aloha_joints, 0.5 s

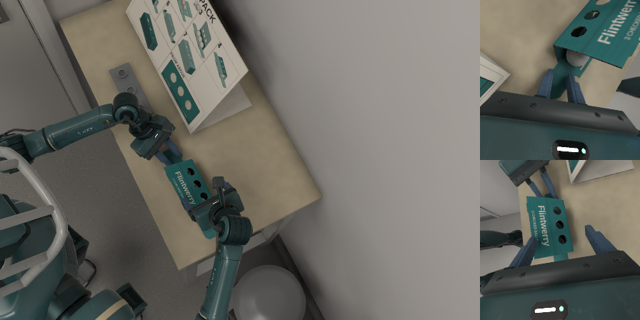R joints 19 32 -18 113 -115 85 -37, 439 -135 106, 21 60 -77, 95 -31 1, 92. L joints 22 9 -27 90 -129 80 -53, 465 5 17, 9 -65 -75, -99 -14 0, 26. Torso joints 464. Base. Camera 181 -340 1478, 27 14 -95, 68 -73 8
[0.388, 0.165, -0.470, 1.566, -2.244, 1.401, -0.922, 0.24, 0.328, 0.558, -0.317, 1.970, -2.005, 1.486, -0.647, 0.84, 0.464, 0.000, 0.000, 0.000]

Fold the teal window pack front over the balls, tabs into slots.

[0.385, 0.159, -0.481, 1.538, -2.265, 1.386, -0.927, 0.24, 0.226, 0.546, -0.344, 1.925, -2.009, 1.422, -0.688, 0.84, 0.463, 0.000, 0.000, 0.000]
